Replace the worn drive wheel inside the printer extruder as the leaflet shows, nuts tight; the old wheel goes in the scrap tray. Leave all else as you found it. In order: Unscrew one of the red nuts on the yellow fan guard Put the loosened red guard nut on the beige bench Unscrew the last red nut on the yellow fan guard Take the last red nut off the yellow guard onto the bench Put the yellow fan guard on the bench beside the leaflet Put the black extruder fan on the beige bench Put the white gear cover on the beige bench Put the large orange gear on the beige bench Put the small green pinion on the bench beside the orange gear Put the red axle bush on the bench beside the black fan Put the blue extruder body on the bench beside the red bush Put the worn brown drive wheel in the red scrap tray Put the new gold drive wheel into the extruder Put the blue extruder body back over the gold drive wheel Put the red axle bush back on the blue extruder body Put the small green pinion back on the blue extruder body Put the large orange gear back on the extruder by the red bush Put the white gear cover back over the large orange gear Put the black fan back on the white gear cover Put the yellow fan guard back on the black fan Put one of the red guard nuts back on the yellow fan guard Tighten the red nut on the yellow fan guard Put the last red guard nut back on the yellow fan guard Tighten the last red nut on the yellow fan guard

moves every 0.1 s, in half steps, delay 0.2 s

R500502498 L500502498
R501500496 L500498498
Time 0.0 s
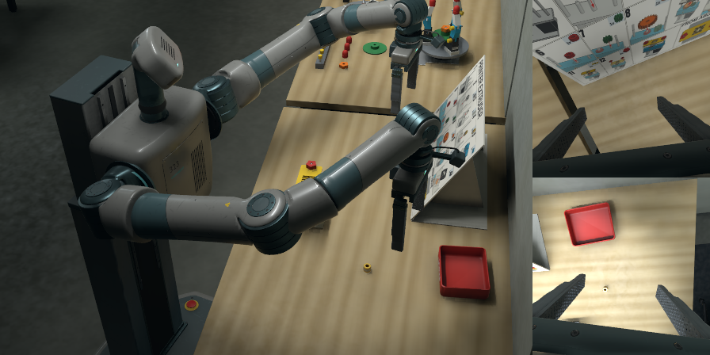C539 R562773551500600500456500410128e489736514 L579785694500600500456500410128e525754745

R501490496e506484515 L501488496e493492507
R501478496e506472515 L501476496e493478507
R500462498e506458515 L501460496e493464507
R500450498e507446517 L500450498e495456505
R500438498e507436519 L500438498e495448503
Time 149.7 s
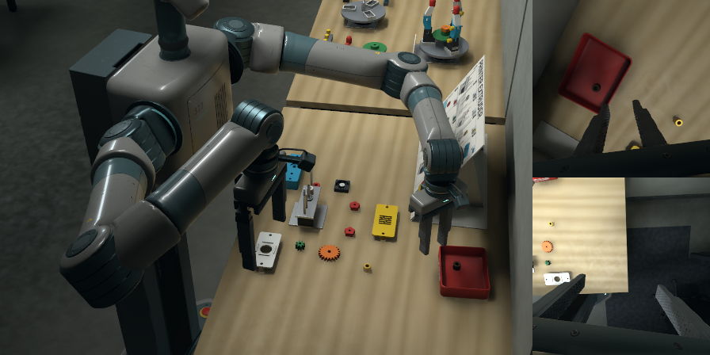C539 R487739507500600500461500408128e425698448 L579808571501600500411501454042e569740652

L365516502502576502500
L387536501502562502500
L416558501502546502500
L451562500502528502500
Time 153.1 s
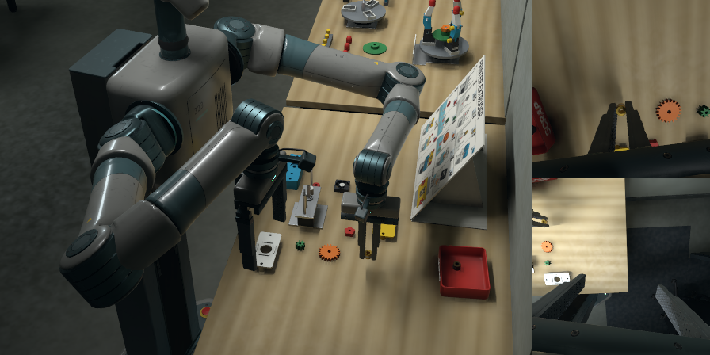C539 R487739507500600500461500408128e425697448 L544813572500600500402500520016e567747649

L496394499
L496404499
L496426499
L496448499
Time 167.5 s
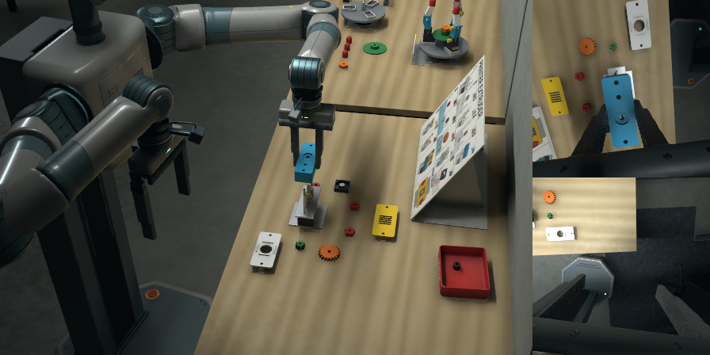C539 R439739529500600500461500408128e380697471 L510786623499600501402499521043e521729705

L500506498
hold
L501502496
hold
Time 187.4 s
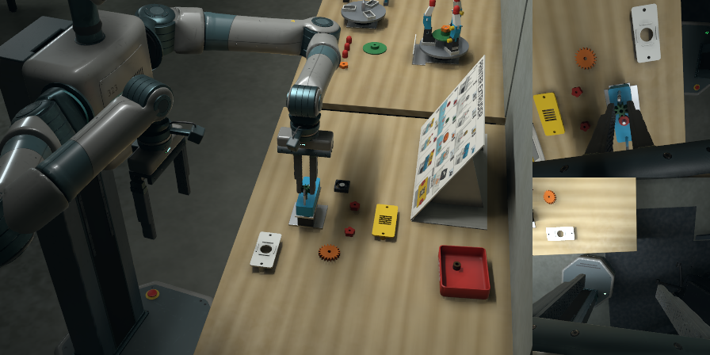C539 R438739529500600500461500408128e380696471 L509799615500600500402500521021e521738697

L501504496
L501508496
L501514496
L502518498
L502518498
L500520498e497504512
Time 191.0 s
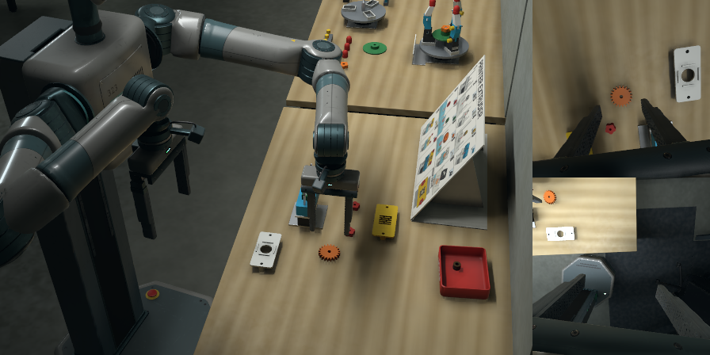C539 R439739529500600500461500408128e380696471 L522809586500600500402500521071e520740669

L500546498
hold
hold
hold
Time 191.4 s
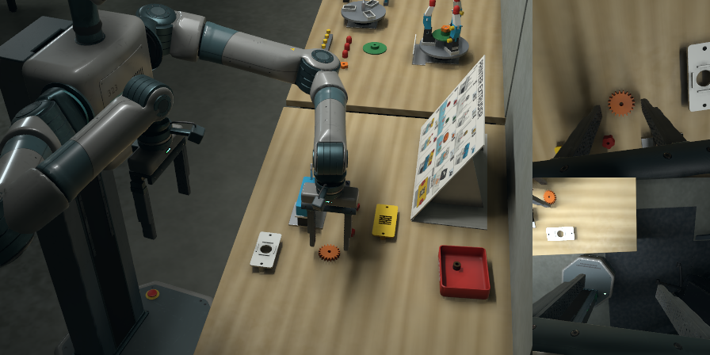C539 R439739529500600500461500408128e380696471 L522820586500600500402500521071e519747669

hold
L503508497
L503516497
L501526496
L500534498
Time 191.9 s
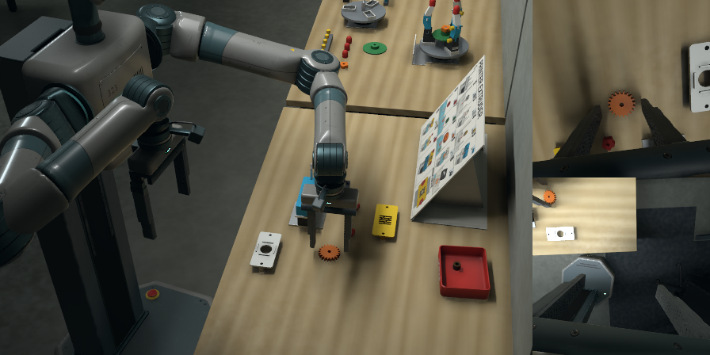C539 R438739529500600500461500408128e380696471 L522820586500600500402500521071e519747669

L500534498
L500528498
hold
hold
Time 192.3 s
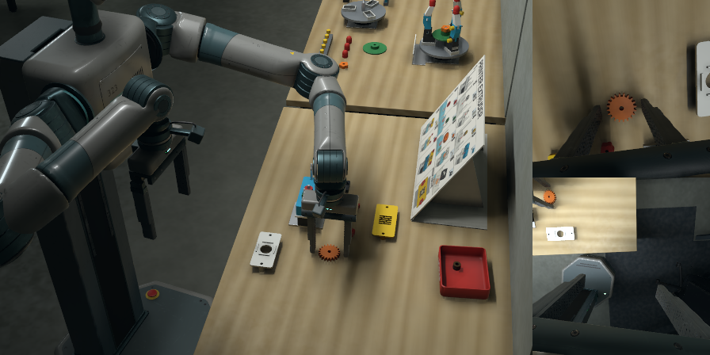C539 R438739529500600500461500408128e380696471 L522825586500600500402500521071e518750669

hold
L500504498502500500470
hold
hold
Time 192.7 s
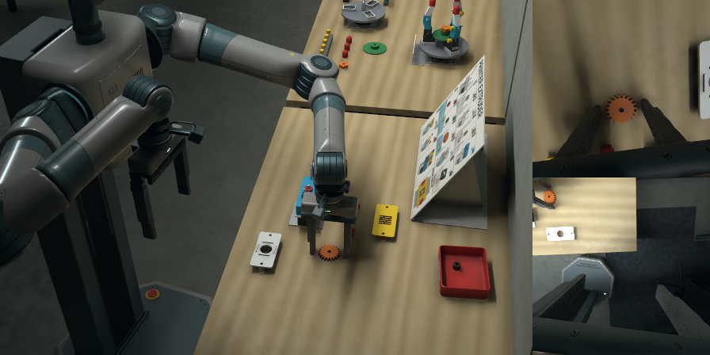C539 R438739529500600500461500408128e380696471 L522826586500600500402500521069e518751669

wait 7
L502492498
L502476498
L503446497
L501422496
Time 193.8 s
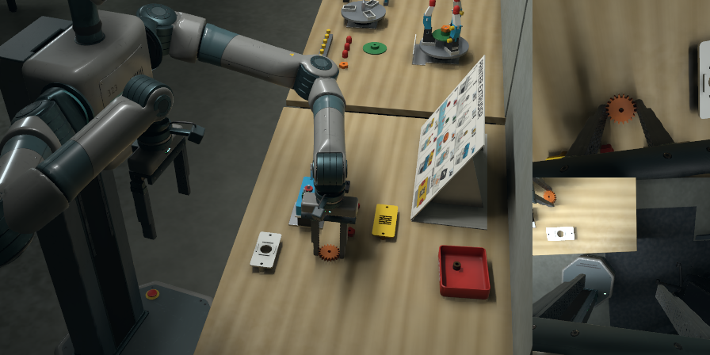C539 R439739529500600500461500408128e380696471 L522826586500600500402500521053e518751668

L501404496
L501394496e515438515
L500392500e515434517
L498392508
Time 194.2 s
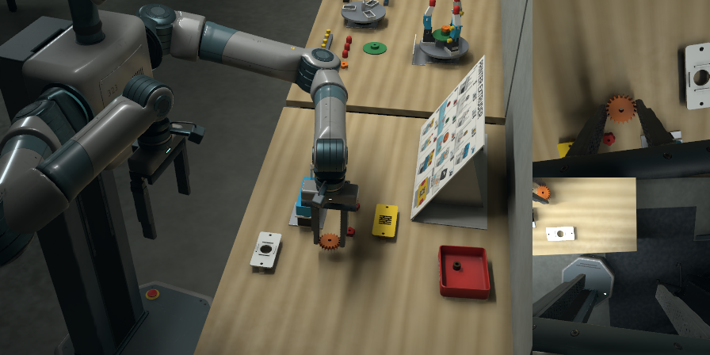C539 R439739529500600500461500408128e380696471 L522815586500600500402500521053e519745669

L493400525
L486410548
L477432577
L468454602
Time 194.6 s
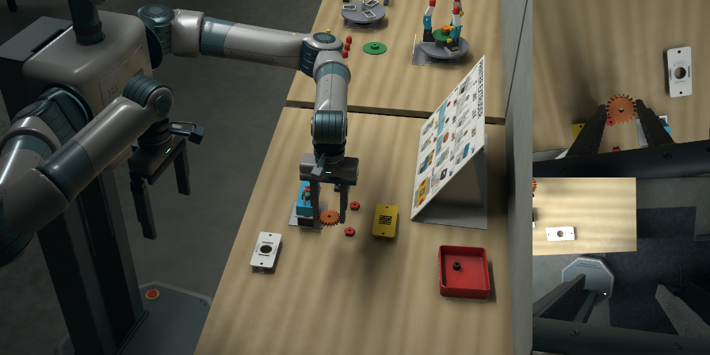C539 R438739529500600500461500408128e380696471 L521796588500600500402500521053e521734670

L464478619
L464492623
L464510619
L467526606e485510619
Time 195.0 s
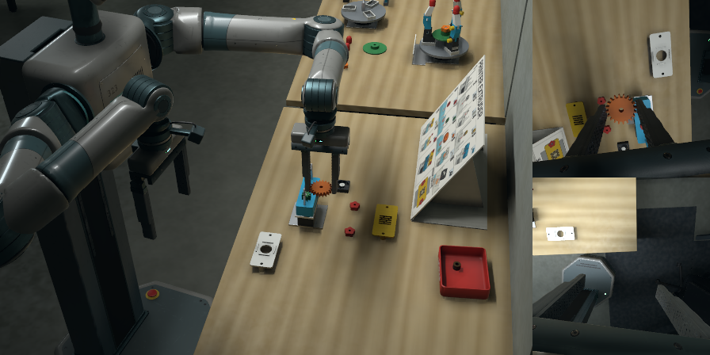C539 R439739529500600500461500408128e380696471 L517786603501600500402501521053e523729685

L476554573
L488574538
L496574511
L500558500
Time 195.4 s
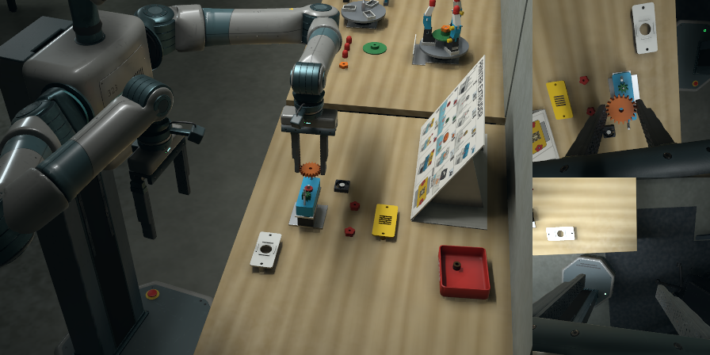C539 R438739529500600500461500408128e380697471 L512788621501600500402501521053e521731703

L500534498
hold
hold
hold
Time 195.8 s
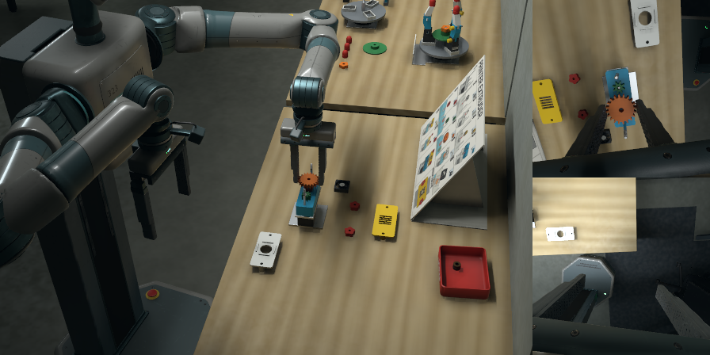C539 R439739529500600500461500408128e380697471 L511799624500600501402500521053e520737705

hold
hold
hold
L501500496
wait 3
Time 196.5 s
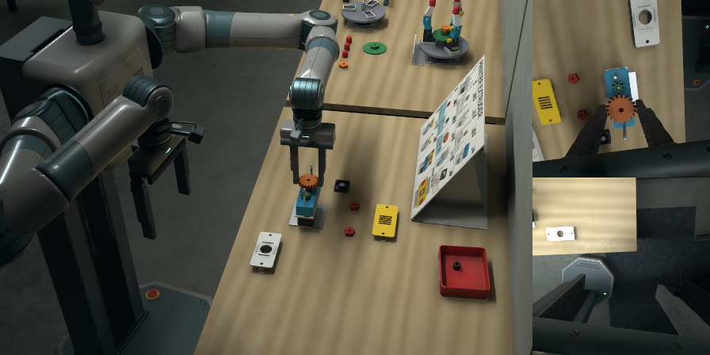C539 R439739529500600500461500408128e380697471 L510800624500600501402500521053e520737705

L502502498
L502504498498498502500
L502508498
L502514498
L500516498500500500500
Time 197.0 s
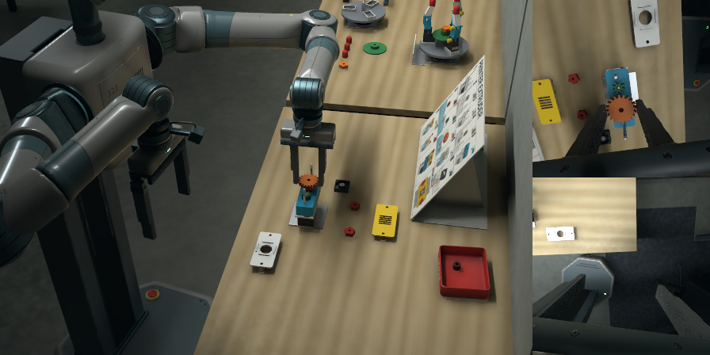C539 R438739529500600500461500408128e380697471 L511800624500600500402500520053e520737706

L501518496
L501520496
L501520496
hold
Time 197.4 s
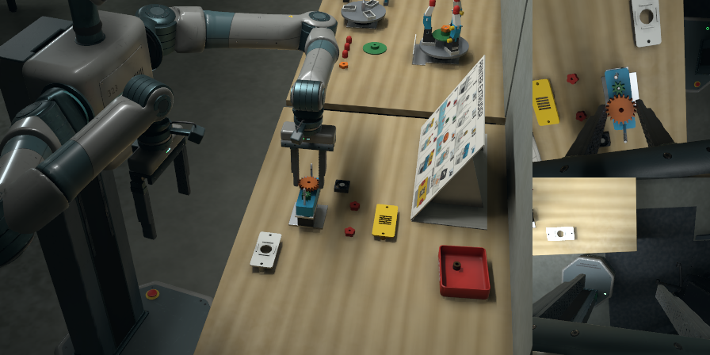C539 R439739529500600500461500408128e380697471 L511802624500600500402500520053e520739706

hold
hold
L500504498500500500519
hold
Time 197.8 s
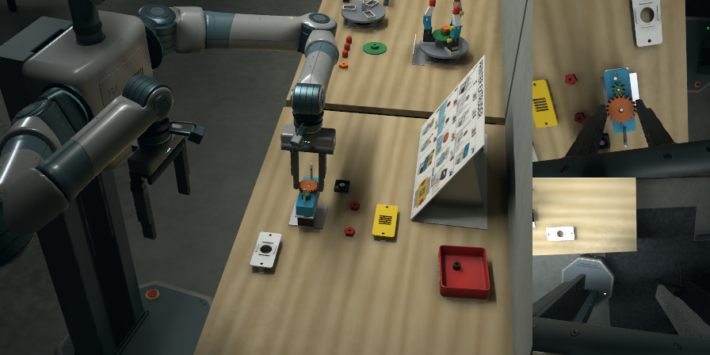C539 R438739529500600500461500408128e380697471 L511804624500600500402500520053e519740706

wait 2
L503500497
L503490497
L503474497
L501446496
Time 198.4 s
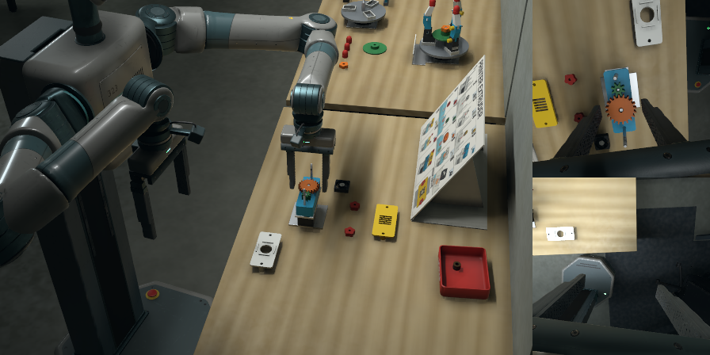C539 R439739529500600500461500408128e380697471 L510804624500600499402500520072e519740706

L497422493
L482420472
L461432443
L440460416e514472413
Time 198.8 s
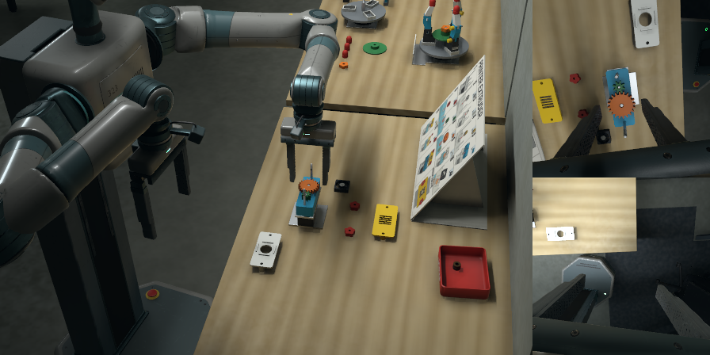C539 R439739529500600500461500408128e380697471 L511798624500600499402500520072e520736706

L431482400
L426496394
L424504394
L424516396
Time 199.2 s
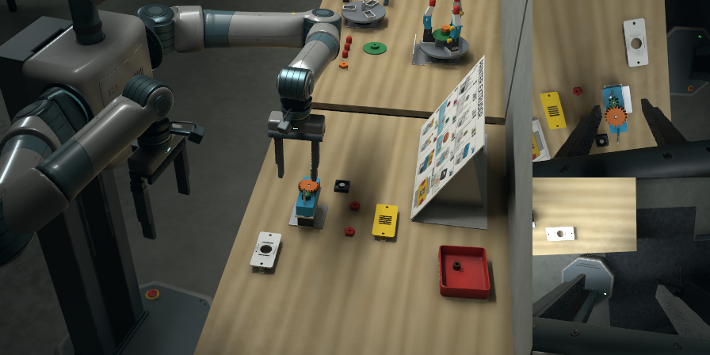C539 R438739529500600500461500408128e380696471 L502787612500600500402500520072e523730692

L429530401
L442554418
L458570438
L476586460
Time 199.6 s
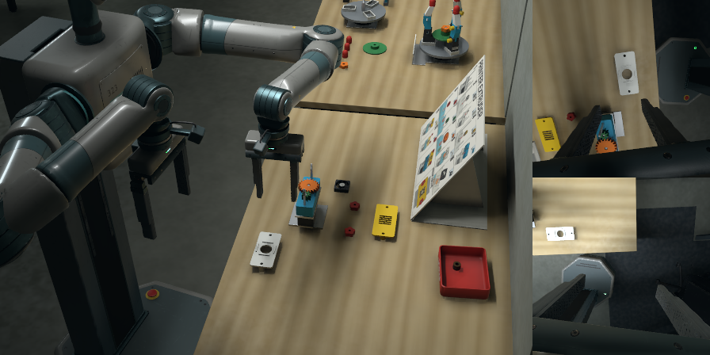C539 R438739529500600500461500408128e380696471 L491788597500600500402500520072e522732671

L487594477
L494598489
L497594493
L498578498
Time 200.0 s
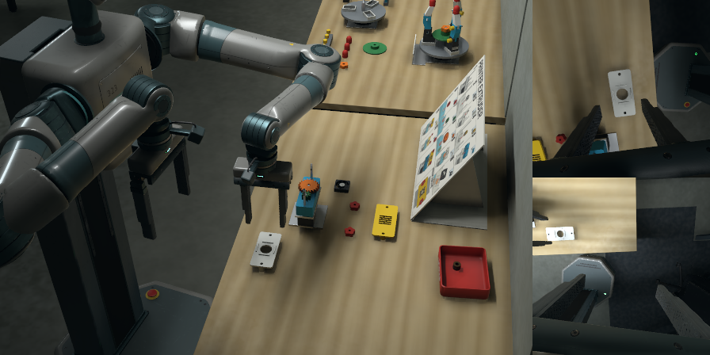C539 R438739529500600500461500408128e381696471 L483802587500600500402500520072e519741662

L500556498
L502532498
hold
hold
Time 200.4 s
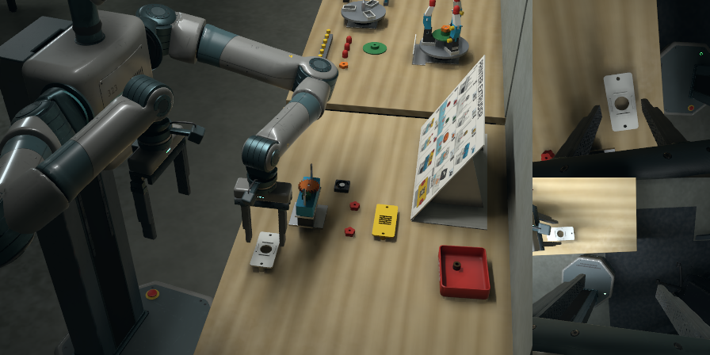C539 R439739529500600500461500408128e380696471 L483815587499600500402499520072e517749663

hold
L500508498
L498514498
L498526498
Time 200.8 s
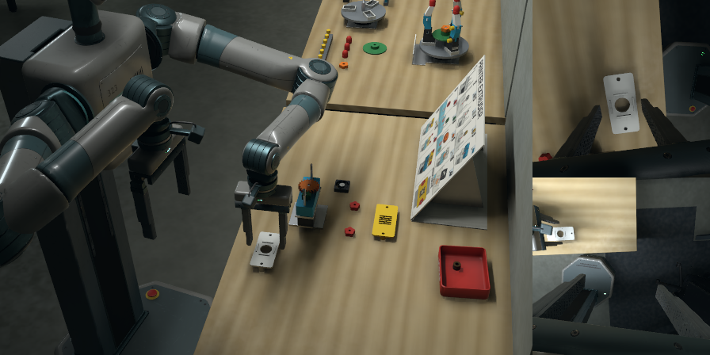C539 R438739529500600500461500408128e380696471 L483817587500600499402500520072e517750663

L498534498
L500532498500500498500
L500526498
hold
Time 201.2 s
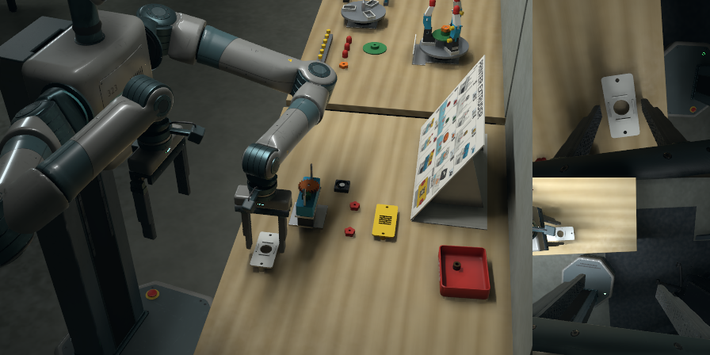C539 R438739529500600500461500408128e380696471 L482821587500600500402500520072e516752663

hold
hold
L500504498500500500471
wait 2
L503502497
hold
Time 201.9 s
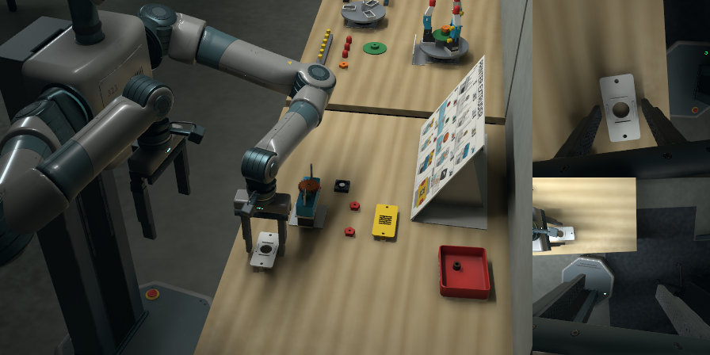C539 R439739529500600500461500408128e380696471 L482823587500600499402500520072e516754663

hold
hold
hold
L500502498
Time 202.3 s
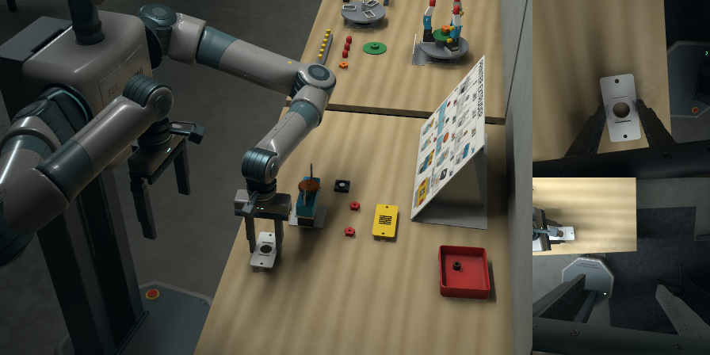C539 R439739529500600500461500408128e380696471 L482823587500600499402501520054e516754663

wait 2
L500492498
L500476498
L501450496e513462505
L501428496
L501410496
L500400498
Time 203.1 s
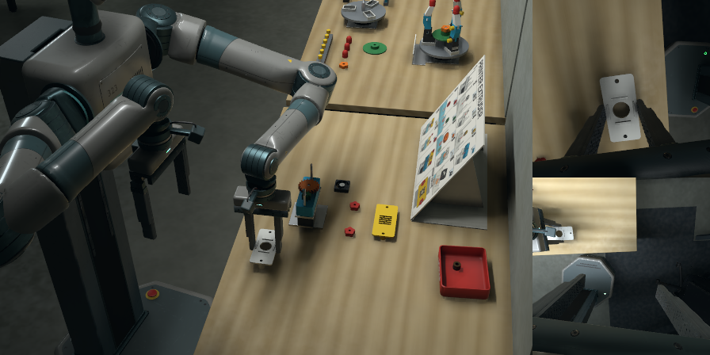C539 R439739529500600500461500408128e380696471 L482819587501600499402501520054e516752663

L502398500
L505398503
L514402513
L523408525
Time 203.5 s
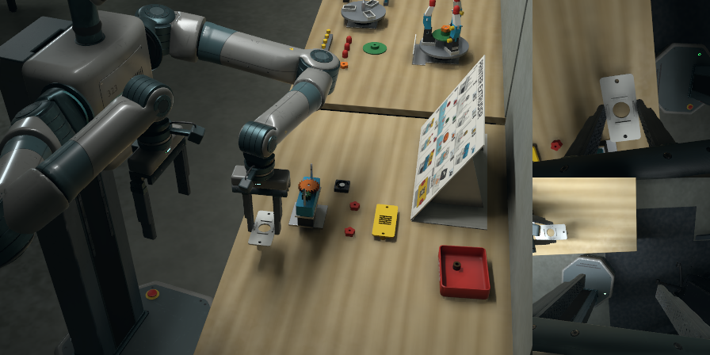C539 R438739529500600500461500408128e380696471 L482805587501600499402501520054e519741662

L541424550
L557442569
L571468587
L576486594
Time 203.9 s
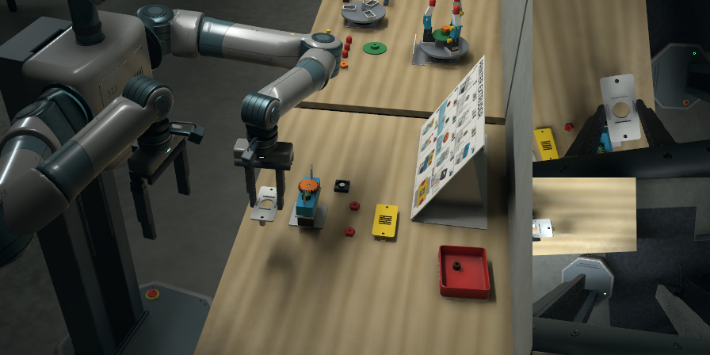C539 R438739529500600500461500408128e380696471 L486787591501600499402501520054e521731666

L577498598
L578502596
L571508589
L561516576
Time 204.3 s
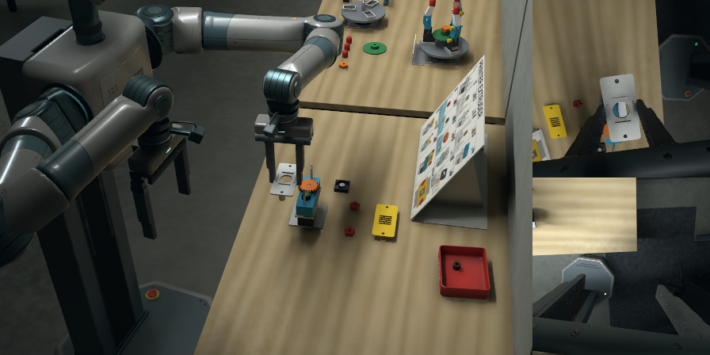C539 R439739529500600500461500408128e380696471 L498782607500600499402500520054e523729685

L543526550
L523530525
L509524506
hold
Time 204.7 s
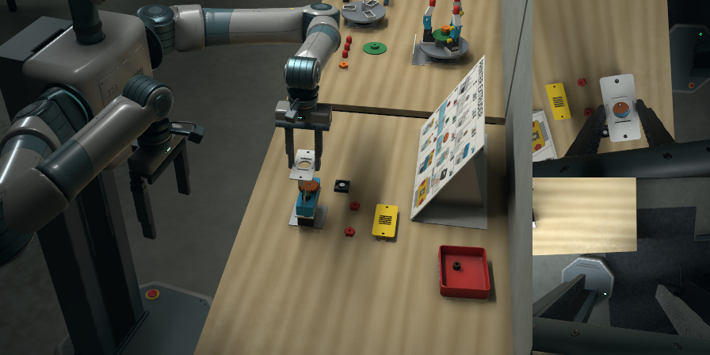C539 R438739529500600500461500408128e380697471 L508783620500600499402500520054e522730702

hold
hold
hold
L502504500502502500500
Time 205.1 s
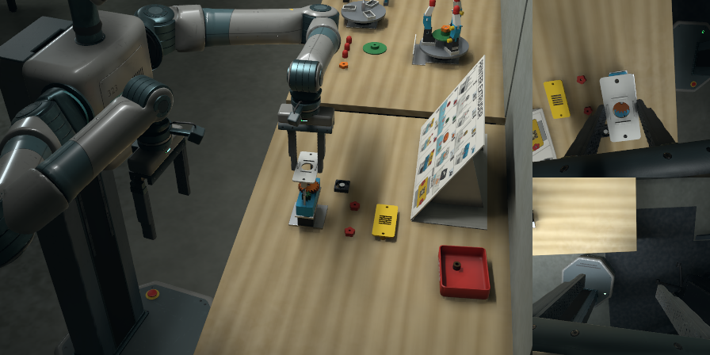C539 R438739529500600500461500408128e380697471 L510787622500600499402501520054e521731703

L504506501
L504510499
L502512498
L500516498e497500516
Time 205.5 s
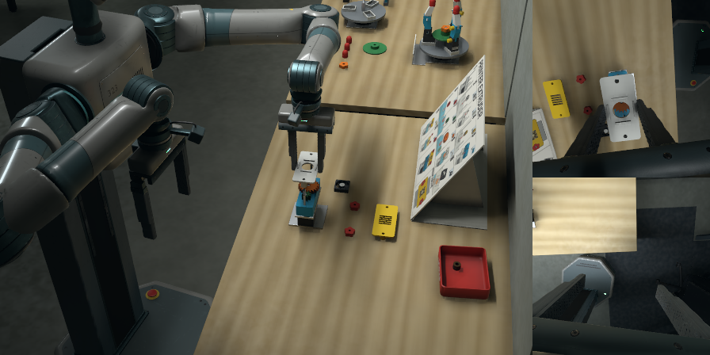C539 R439739529500600500461500408128e380697471 L510787622500600500402500521054e521731703

L500518498
L501520496
L501522496
L500526498
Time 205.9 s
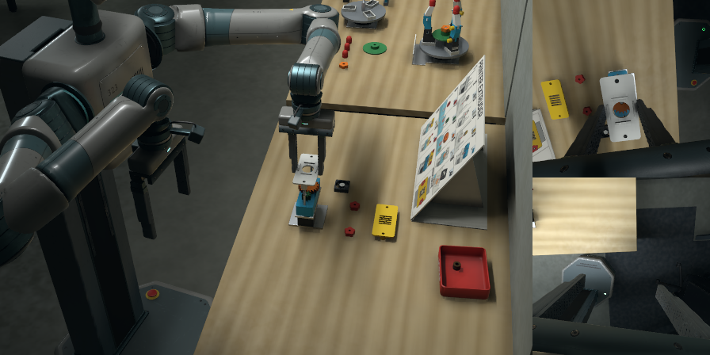C539 R439739529500600500461500408128e380696471 L510789622500600500402500521054e521732703

L502526498
L500522498
L500518498
hold
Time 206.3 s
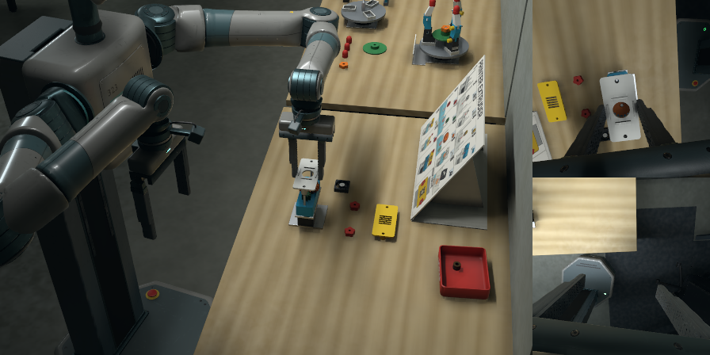C539 R439739529500600500461500408128e380696471 L510793622500600500402500521054e521734703

hold
hold
L502502498502500502500
L503500497
hold
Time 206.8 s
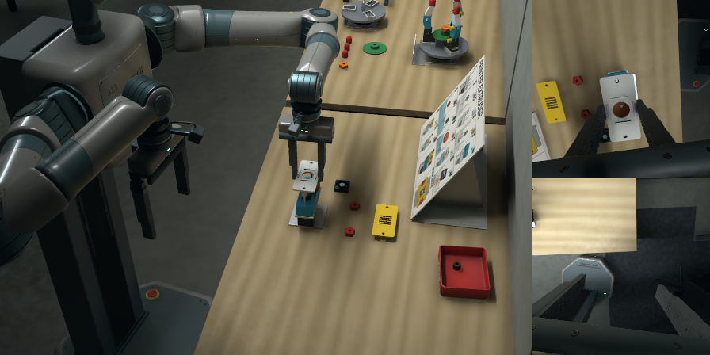C539 R438739529500600500461500408128e380696471 L510794622501600500402501521054e521735704

L501502494
L501504496
L500504498
hold
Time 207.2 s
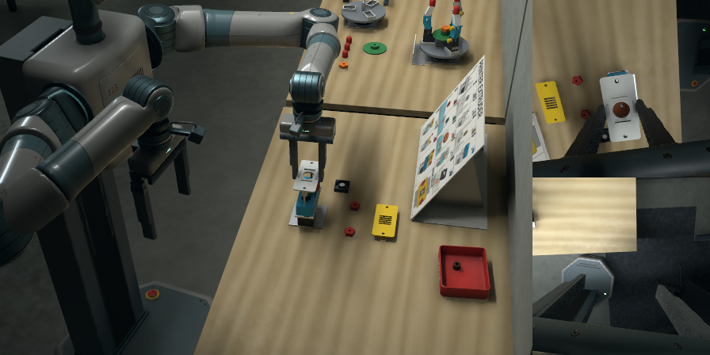C539 R439739529500600500461500408128e380696471 L510794622499600500402499521054e521735703

L500504498
hold
hold
L501504496
hold
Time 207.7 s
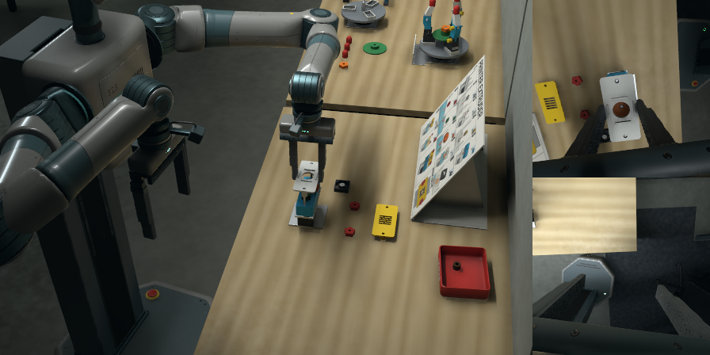C539 R439739529500600500461500408128e380696471 L510795622500600500402500521054e521735704

hold
L502502498
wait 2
L500510498
L500520498
L500534498
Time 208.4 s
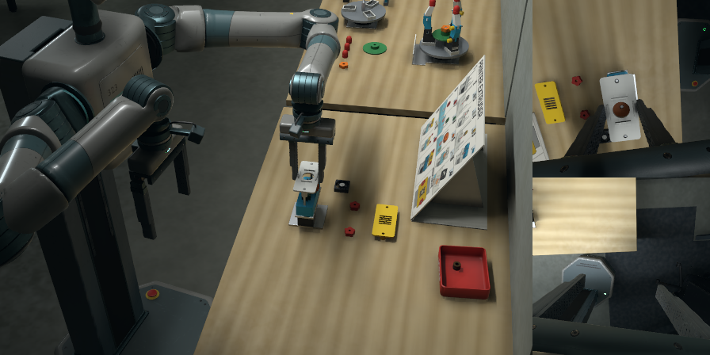C539 R438739529500600500461500408128e380696471 L510795622500600500402500521054e521735704

L500540498
L500536498
L502526498
hold
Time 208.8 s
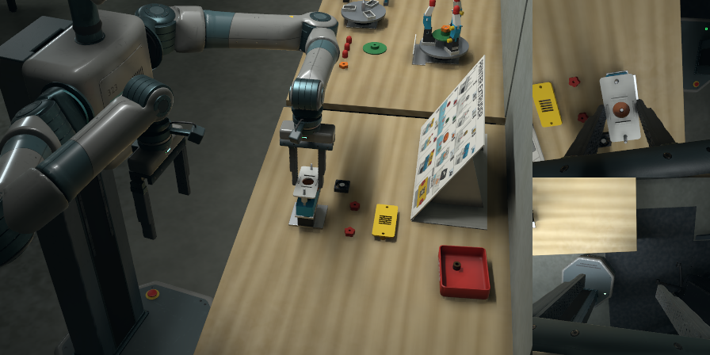C539 R439739529500600500461500408128e380696471 L510800622500600500402500521054e520738704

L500508498
hold
hold
L500506498500500500517
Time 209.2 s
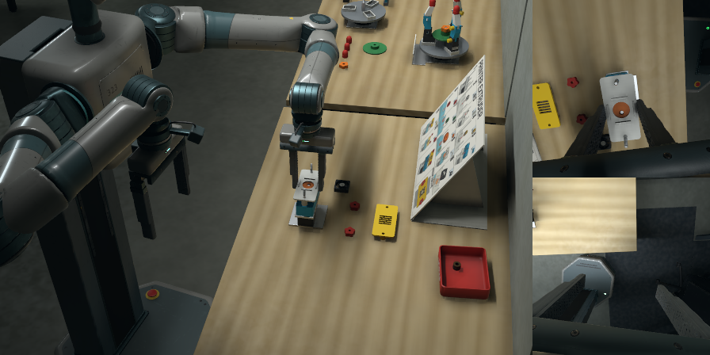C539 R438739529500600500461500408128e380696471 L510802622500600500402500521054e520739704

hold
hold
hold
L501500496
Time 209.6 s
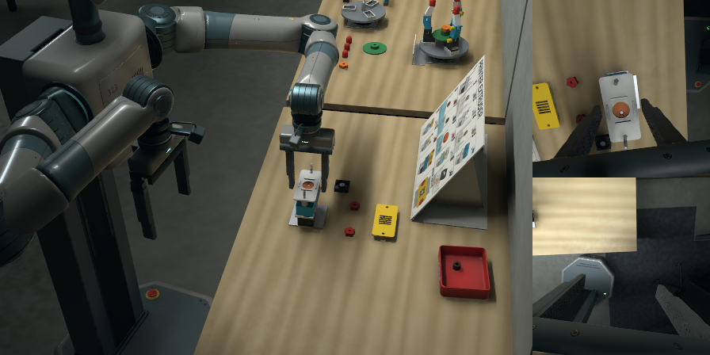C539 R439739529500600500461500408128e380696471 L510802622500600500402500521071e520740704

L503488497
L503472497
L504442499
L507422506502500500485
L530426531
